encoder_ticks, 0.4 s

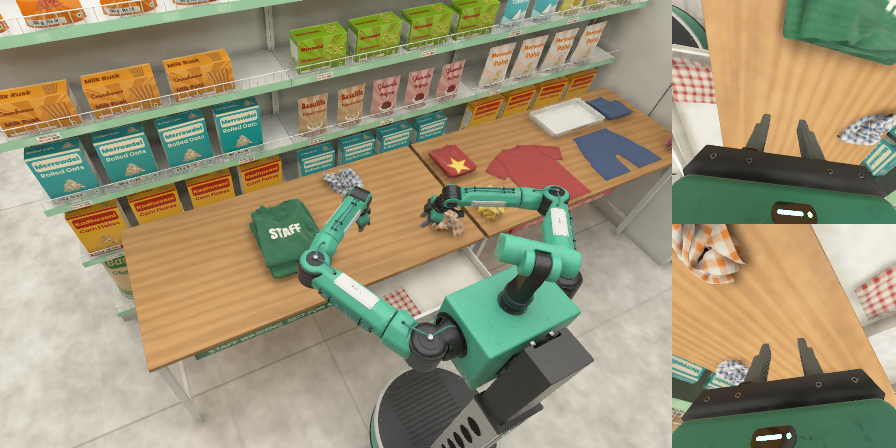R joints 83 46 -92 105 74 -65 2, 631 -170 963, 30 21 -93, -84 52 -16, 40. L joints 91 29 -96 83 90 -74 -37, 697 113 999, 14 -14 -98, 99 0 14, 40. Torso joints 670. Base. Camera -239 727 2359, 56 -30 -77, -43 -90 4
2997,2568,1000,3244,2887,1307,2075,40,3088,2378,956,2991,3069,1210,1631,40,670,0,0,2048

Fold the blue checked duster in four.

2997,2569,1000,3245,2887,1307,2075,40,3089,2378,956,2992,3069,1210,1632,40,670,92,-7,2047
